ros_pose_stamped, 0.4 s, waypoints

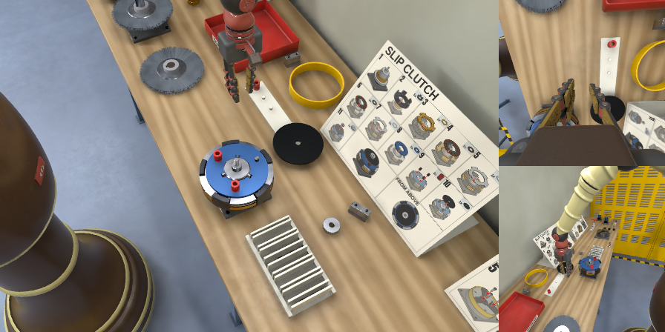R 665 220 143, 0 -1 -100, 93 36 -1, 32. Base. Camera 609 -535 962, 5 53 -84, 99 -10 0
pose: {position: {x: 0.6648, y: 0.2199, z: 0.1434}, orientation: {x: 0.567, y: 0.824, z: -0.004, w: 0.001}}
gripper: {position: 0.0318}
base: {forward: 0.0000, left: 0.0000, turn_left: 0.000}

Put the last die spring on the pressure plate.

pose: {position: {x: 0.7181, y: 0.3418, z: 0.0763}, orientation: {x: 0.567, y: 0.824, z: -0.001, w: -0.001}}
gripper: {position: 0.0324}
base: {forward: 0.0001, left: 0.0000, turn_left: 0.000}
